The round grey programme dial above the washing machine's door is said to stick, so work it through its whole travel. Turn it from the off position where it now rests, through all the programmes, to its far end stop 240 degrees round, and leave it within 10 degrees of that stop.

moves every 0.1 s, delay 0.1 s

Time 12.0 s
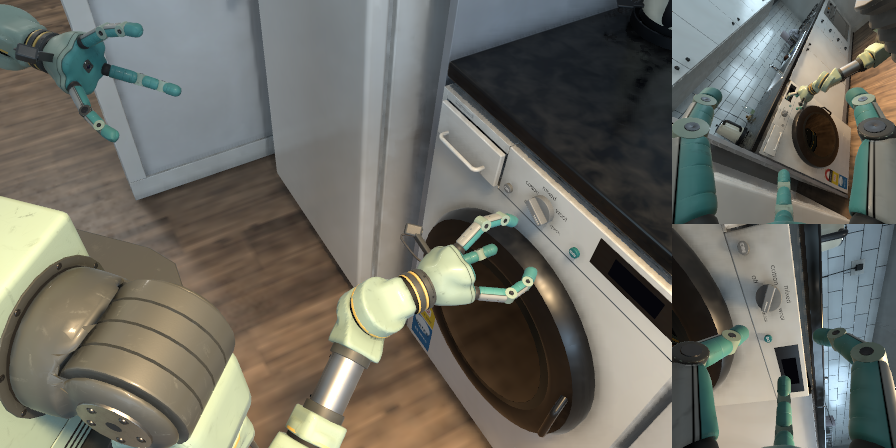C548 R563672392588500547531424443080t500447647i539523647m461523647e476691304 L429623427591507458459538417142t500582647i571459647m429459647e316615416

R496497492i521512500m479512500
Rt500493499i513507499
R500499499t500497499
hold
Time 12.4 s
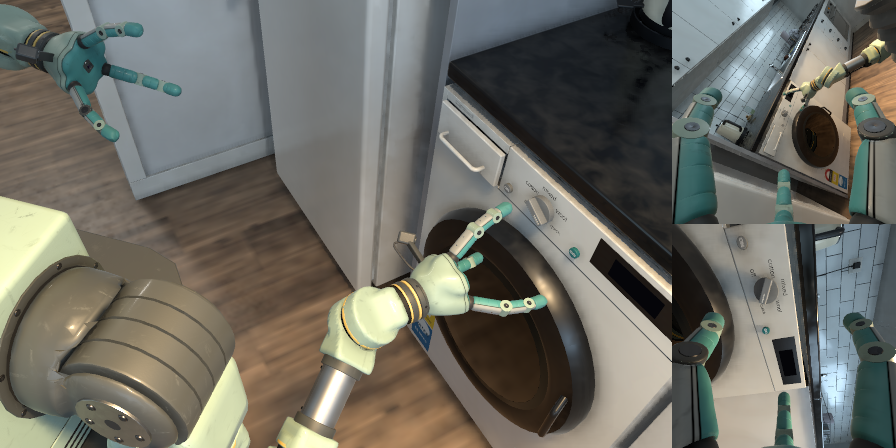C548 R560671387588500547530424443142t500420647i569540647m432540647e474691301 L429623427591507458459538417142t500582647i571459647m429459647e316615416

Rt500499500
hold
hold
hold
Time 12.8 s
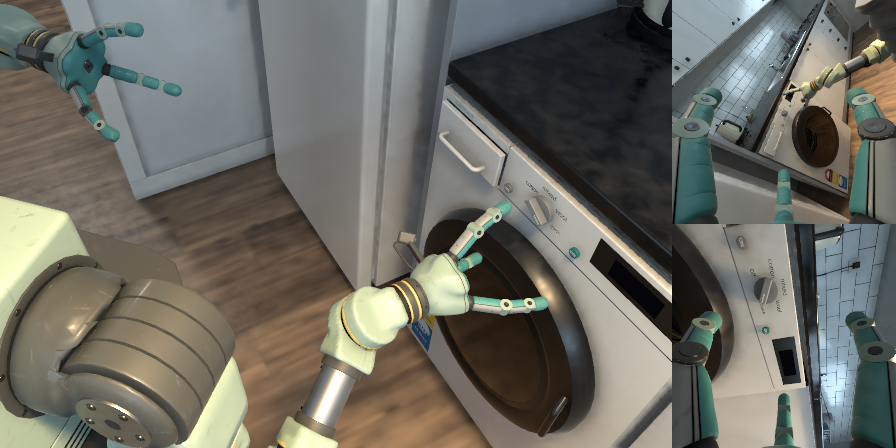C548 R560671387589500547530424443142t500418646i571541647m429541647e474691301 L429623427591507458459538417142t500582647i571459647m429459647e316615416

hold
hold
hold
hold
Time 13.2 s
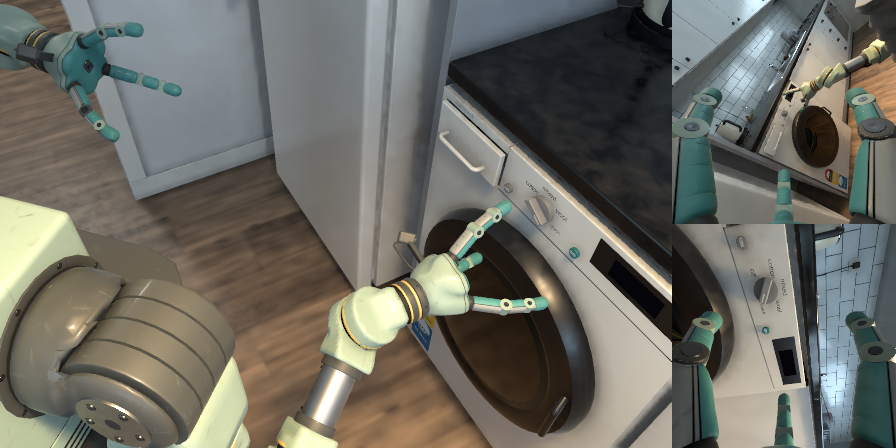C548 R560671387589500547530424443142t500418646i571541647m429541647e474691301 L429623427591507458459538417142t500582647i571459647m429459647e316615416

hold
hold
hold
hold
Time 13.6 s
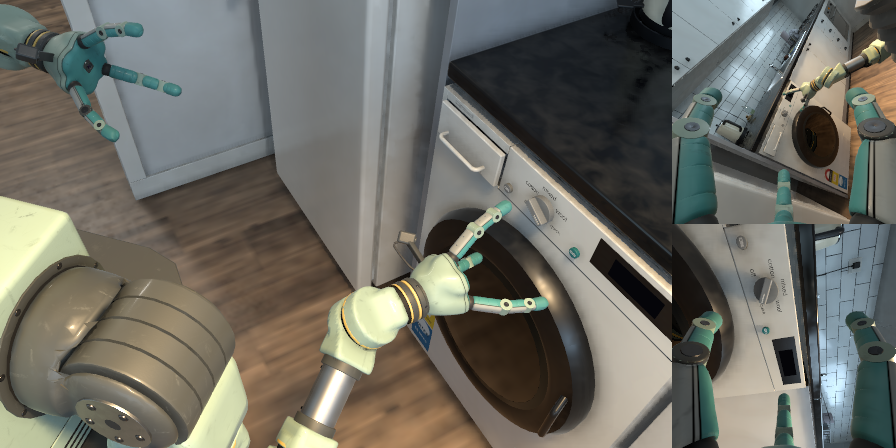C548 R560671387589500547530424443142t500418646i571541647m429541647e474691301 L429623427591507458459538417142t500582647i571459647m429459647e316615416

done
